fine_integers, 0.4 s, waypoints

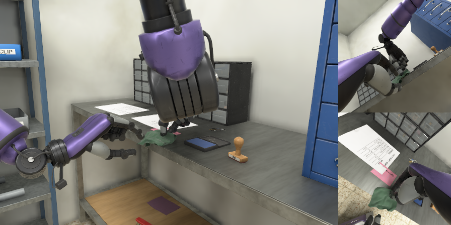R 622 -386 913, -24 29 -93, 66 -65 -38, 0, tips 27 70 215, 29 96 217, 12 79 110, -17 75 98, -39 73 89. L 536 -275 888, 62 -66 -43, -29 32 -90, 19, tips 26 -49 218, 35 -114 220, 5 -76 130, -18 -70 115, -37 -68 104. Camera -349 -502 1207, 97 11 -22, 11 -99 1
62183,-38615,91286,-25534,-10665,1635,0,2712,7036,21534,2872,9568,21705,1159,7862,11009,-1742,7504,9781,-3905,7274,8902,53564,-27464,88808,-8589,22072,-13850,1935,2641,-4945,21782,3524,-11354,21984,458,-7645,13047,-1760,-7044,11523,-3718,-6832,10449

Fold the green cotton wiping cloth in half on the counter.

62169,-38623,91293,-25532,-10664,1632,0,2840,8456,21026,3108,8212,21174,1134,7860,11045,-1752,7521,9814,-3816,7289,8979,53367,-27644,88722,-8683,22125,-13866,1929,2628,-4971,21777,3563,-11445,21982,310,-7645,13047,-1743,-7015,11584,-3715,-6829,10427
